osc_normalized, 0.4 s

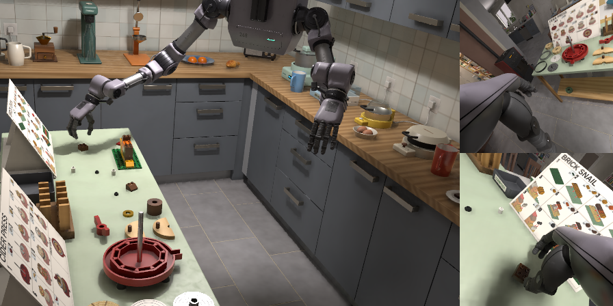R 479 -585 913, 0 0 -100, 94 -35 -1, 48, tips 15 15 124, 23 78 125, 5 78 125, -11 40 66, -27 38 59. L 593 425 1179, 0 0 -100, -100 0 0, 96, tips 15 12 123, 26 -105 124, 5 -106 125, -16 -106 122, -40 -102 103. Base. Camera 2008 699 1730, -85 -34 -40, -41 91 10

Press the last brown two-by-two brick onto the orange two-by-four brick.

[0.002, 0.005, -0.033, 0.000, 0.000, 0.000, 0.00, 0.000, 0.000, 0.000, 0.000, 0.000, 0.000, 0.000, 0.000, 0.000, 0.000, 0.000, 0.000, 0.000, 0.000, 0.000, 0.000, 0.000, 0.000, 0.000, 0.000, 0.000, -1.00, 0.000, 0.000, 0.000, 0.000, 0.000, 0.000, 0.000, 0.000, 0.000, 0.000, 0.000, 0.000, 0.000, 0.000, 0.000, 0.000, 0.000, 0.000]
